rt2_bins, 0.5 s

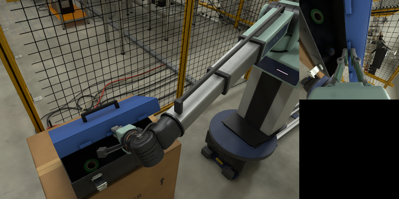R 894 2 798, 1 -86 -52, 1 -52 86, 8. Camera 1085 500 1394, -42 -63 -65, -83 55 0

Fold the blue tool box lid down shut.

0 128 142 101 93 129 128 255
